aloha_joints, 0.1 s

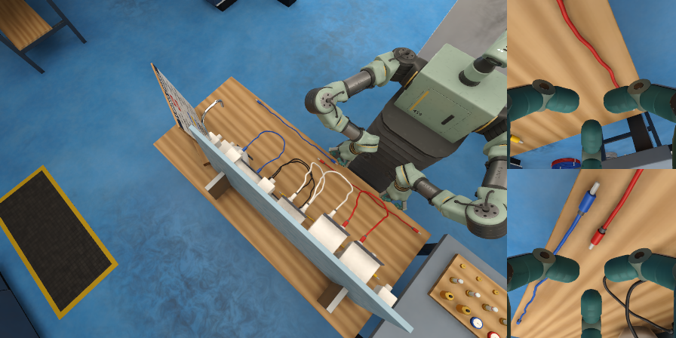R joints 98 22 -130 133 99 -90 141, 336 -182 120, 6 -29 -95, 100 -1 7, 24, tips 0 -20 132, 18 10 132, -17 10 132. L joints 101 14 -133 129 100 -82 140, 343 146 120, 6 29 -95, -100 -2 -7, 24, tips 0 20 132, 17 -10 133, -17 -10 133. Torso joints 390. Base. Camera 919 -110 1301, -20 -26 -94, -69 72 -5
[1.764, 0.248, -2.314, 2.253, 1.740, -1.438, 2.443, 0.17, 0.000, 0.020, 0.132, 0.017, -0.010, 0.133, -0.017, -0.010, 0.133, 1.707, 0.381, -2.269, 2.320, 1.721, -1.577, 2.459, 0.17, 0.000, -0.020, 0.132, 0.018, 0.010, 0.132, -0.017, 0.010, 0.132, 0.390, 0.000, 0.000, 0.000]

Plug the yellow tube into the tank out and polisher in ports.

[1.762, 0.268, -2.319, 2.260, 1.725, -1.436, 2.435, 0.17, 0.000, 0.020, 0.132, 0.017, -0.010, 0.133, -0.017, -0.010, 0.133, 1.709, 0.361, -2.265, 2.312, 1.736, -1.578, 2.466, 0.17, 0.000, -0.019, 0.132, 0.017, 0.010, 0.132, -0.017, 0.010, 0.132, 0.390, 0.002, 0.027, 0.000]
